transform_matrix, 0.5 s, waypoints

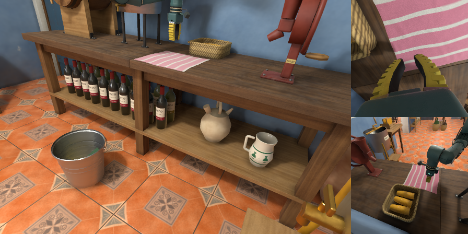R 36 296 789, 1 -1 -100, 49 -87 1, 27. Base. Camera 1064 -292 980, -73 45 -51, 49 87 7
matrix: 0.871 0.491 0.011 0.036 0.491 -0.871 -0.005 0.296 0.007 0.010 -1.000 0.789; gripper: 0.027
base: 0.000 0.000 0.000

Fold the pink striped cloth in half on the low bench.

matrix: 0.875 0.483 0.002 -0.005 0.483 -0.875 0.004 0.323 0.004 -0.003 -1.000 0.789; gripper: 0.026
